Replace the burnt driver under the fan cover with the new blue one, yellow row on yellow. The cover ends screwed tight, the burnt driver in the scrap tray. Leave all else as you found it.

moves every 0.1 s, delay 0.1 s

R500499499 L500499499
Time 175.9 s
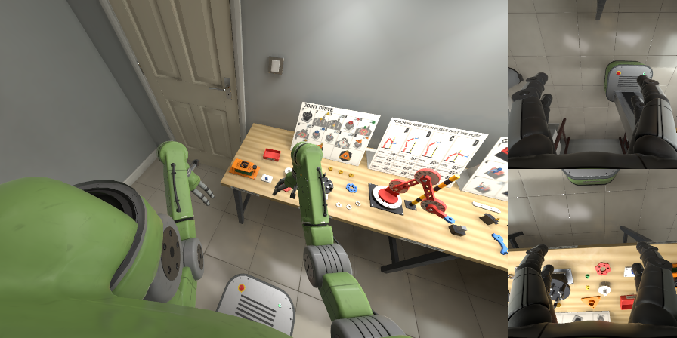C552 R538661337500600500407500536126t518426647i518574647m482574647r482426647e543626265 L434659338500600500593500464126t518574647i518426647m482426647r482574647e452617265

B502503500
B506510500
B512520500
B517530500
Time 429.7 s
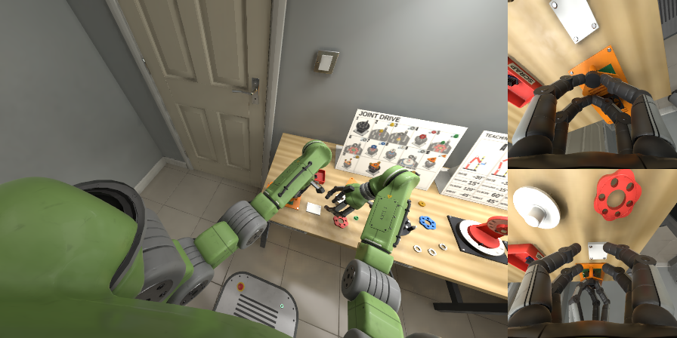C552 R576661326457589515466500406031t519476647i518524646m482523646r482477647e565625252 L543661342495600507418500443018t519517646i518483645m482495645r482505645e489613287

L502499502500525500500
L503499501500526499500
L503499501500526499500e501508502
L503499501500525500500
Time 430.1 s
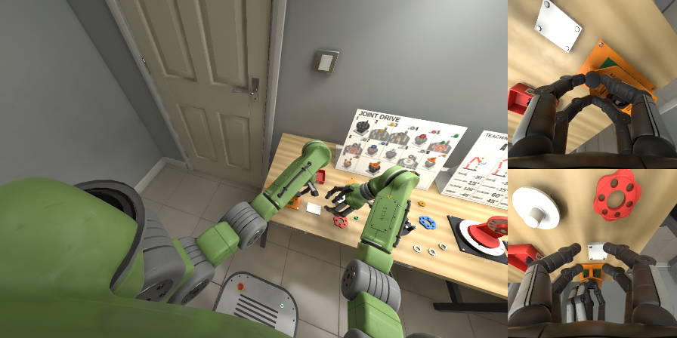C552 R576661326457589516466500406031t519476647i518524646m482523646r482477647e565625252 L544661343498600508402500478018t519517646i518483645m482495645r482505645e489615288

L503499500500525500500
L503499500500525500500
L503499499500525500500
L503498499500525500500
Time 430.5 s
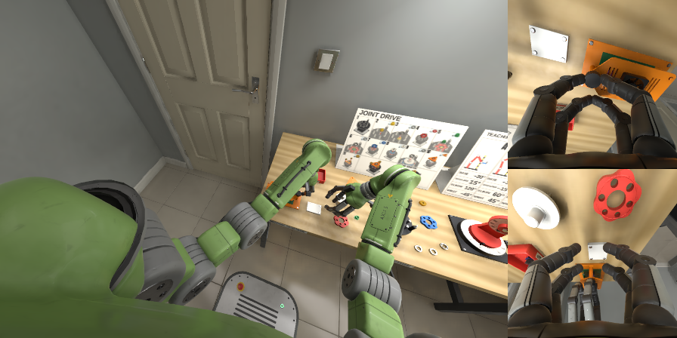C552 R576660326457589516466500406031t519476647i518524646m482523646r482477647e565625252 L546659343501600508401500516018t519517646i518483645m482495645r482505645e490616288

L503498499500525499500
L503498499500526499500
L503498498500526500500
L502498498501525500500
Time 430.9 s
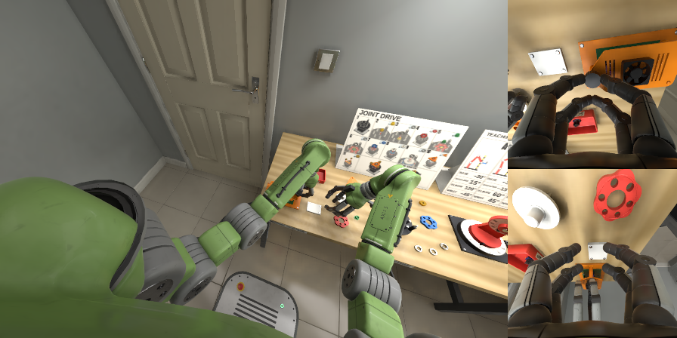C552 R577660326457589516466500406031t519476647i518524646m482523646r482477647e565625252 L547659342504600507414500552018t519517646i518483646m482495645r482505645e490618288

L502499498500525500500
L502499498500525500500
L502499498500525500500
L501499498500526500500i501542473
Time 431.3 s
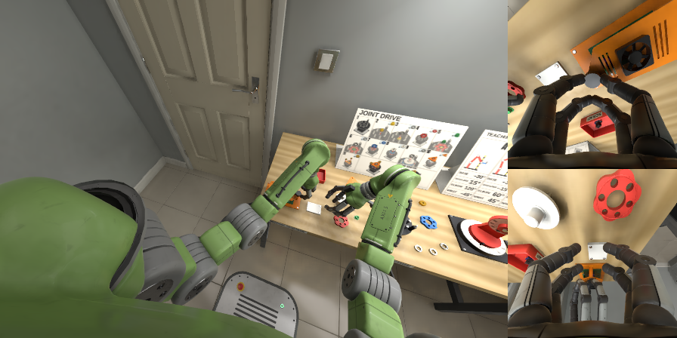C552 R577660326457589516466500406031t519476647i518524646m482523646r482477647e565625252 L549660341506600505439499580018t519517646i518483646m482495645r482505645e490619288

L501499497500526500500i501542473
L501499497500525500500i501542474
L501499496500525500500i501542474
L501498496500526500500i501542474
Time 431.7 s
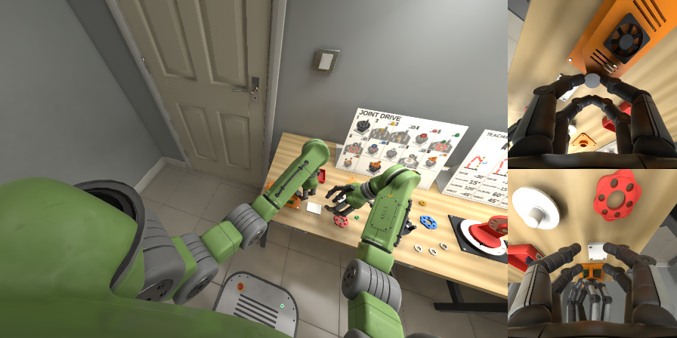C552 R577660326457589516466500406031t519476647i518524646m482523646r482477647e565625252 L549660340507600502473500596018t519516646i518483646m482495645r482505645e490620289

L500499495500526499500i501542473
L500498495500525499500i501542473
L500498495500525500500i502542473
L499498495500526500500t499475487i502535480m500532478r500468478
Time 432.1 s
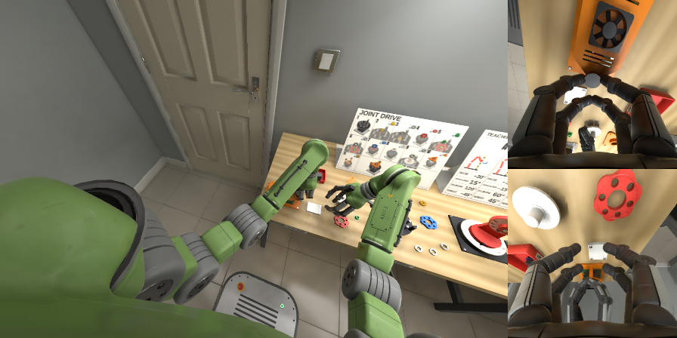C552 R576660325457589515466500406031t519476647i518524646m482523646r482477647e565625252 L550659338508600499511500599018t519517646i518483646m482495645r482505645e490620288

L499498495500526500500t499475488i502535481m500531479
L498499495500525500500t499472486i502538477m500535475r500465475
L498499495500525500500t500470483i502542473m500538471r500462470
L498499495500526500500i502542473
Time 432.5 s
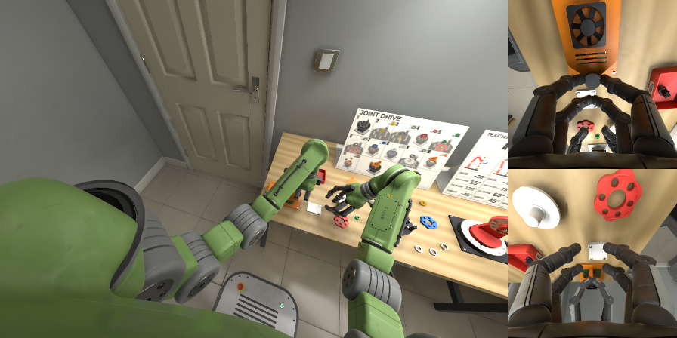C552 R576660325457589515466500406031t519476647i518524646m482523646r482477647e565625252 L549659336507600497548500588018t518517646i518483646m482495645r482505645e490621289

L497499495500526500500i502542474
L497499495500525500500i502542474r500462471e500496500
L497499496500525500500i502541474
L496499497500525500500i502542473e500492500
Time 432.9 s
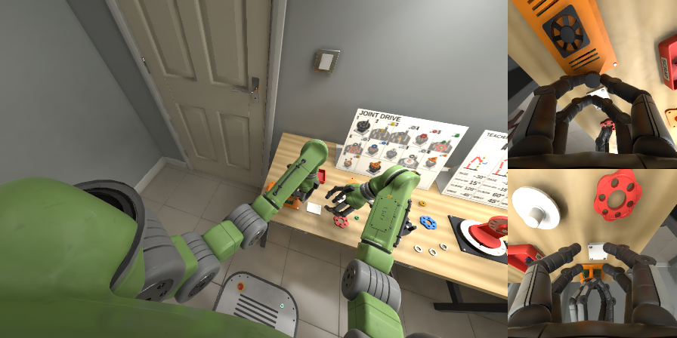C552 R576661325457589515466500406031t519476647i518524646m482523646r482477647e565626252 L548660335505600494577500563018t519517646i518483646m482495645r482505645e490621289

L496499497500525500500i502542473
L496499497500525500500t499472485i502539476m500535474r500465474
L497499497500526500500t499471484i502540475m500536473r500464472
L497499498500520500500t499470483i502542473m500538471r500462470
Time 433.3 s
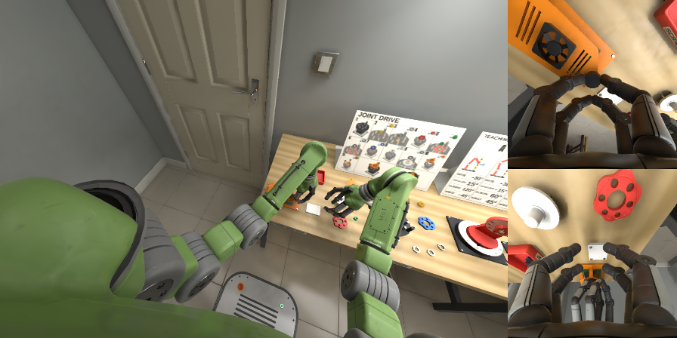C552 R576662325457589515466500406031t519476647i518524646m482523646r482477647e565626251 L547662334503600492595500530018t519517646i518483646m482495645r482505645e490621289

L498499498500509500500i502542473
Li502542473r500462471
L500499498i502542473
Li502542473
Lt500484494i501524490m500521488r500479488
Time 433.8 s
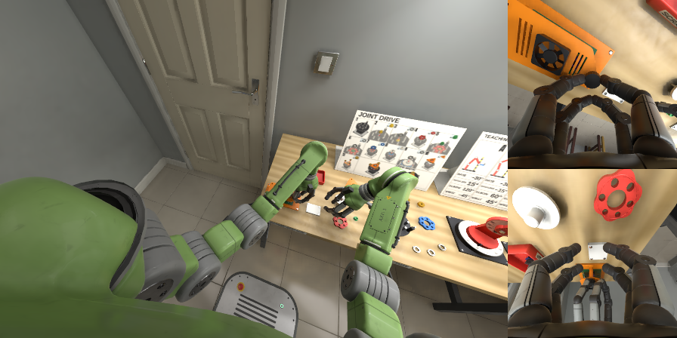C552 R576662325457589515466500406031t519476647i518524646m482523646r482477647e565626251 L546662334502600492599500517018t518517646i518483646m482495645r482505645e490621289

Lt500501500i500501500m500501500r500499500
Li500499500m500499500r500501500
Lt500501500i500499500m500499500r500501500
Lt500501499i500499499m500499499r500501499
Lt500502499i500499499m500498499r500502499
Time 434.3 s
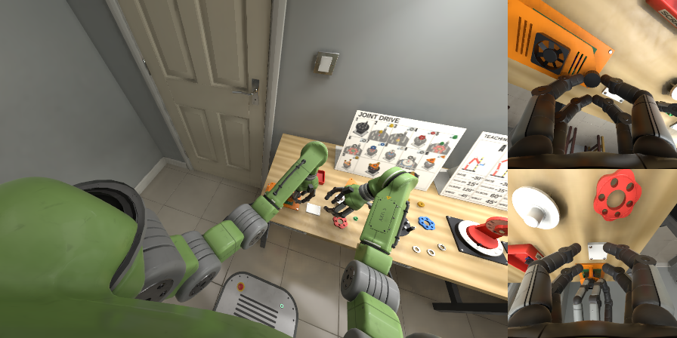C552 R576662325457589516466500406031t519476647i518524646m482523646r482477647e565626252 L547662334502600492599500517023t518519646i518480646m482493646r482507646e490621289

Lt500508500i500493500m500488500r500512500
Li500491500m500484501r500516501
Lt500504501i500494501
Lt500499501i500499501m500492501r500508501
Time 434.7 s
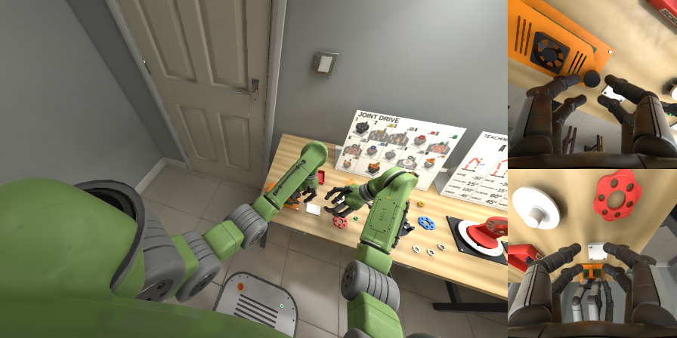C552 R576662325457589516466500406031t519476647i518524646m482523646r482477647e565626252 L547662334502600492599500517037t518526646i518473646m482481646r482519646e490621289

L500498500500491500500i500503500
L502497501500474500500
L503496501500462500500
L503495502501458500500
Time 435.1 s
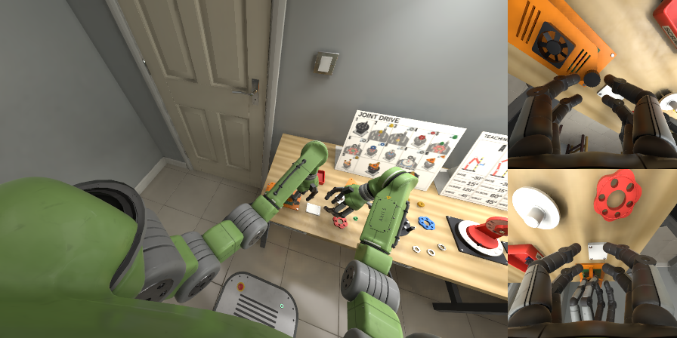C552 R576662325457589515466500406031t519476647i518524646m482523646r482477647e565626252 L548661335503600493591500541034t518524647i518474646m482476646r482524647e490621289

L503495503501457500500
L503496504500457500500
L502498504500458499500
L501500505500458499500
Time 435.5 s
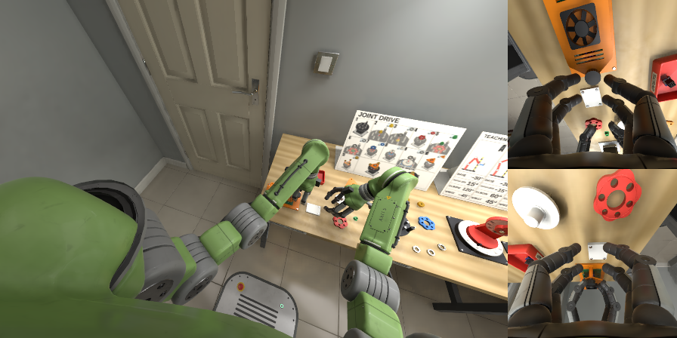C552 R576662325457589516466500406031t519476647i518524646m482523646r482477647e565626252 L549660336507600496548500588034t518524647i518475646m482476646r482524647e490618289

L500500506500457500500
L499500506500457500500
L499499505500458500500
L498499505500458500500
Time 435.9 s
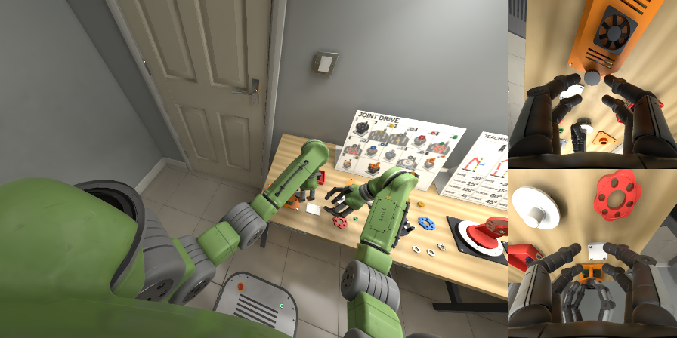C552 R576662325457589515466500406031t519476647i518524646m482523646r482477647e565626252 L549660339508600501486500599034t518524647i518475646m482476646r482524647e489617288

L497499504500458500500
L496500504501458500500
L496499504501458500500
L495499503500458499500
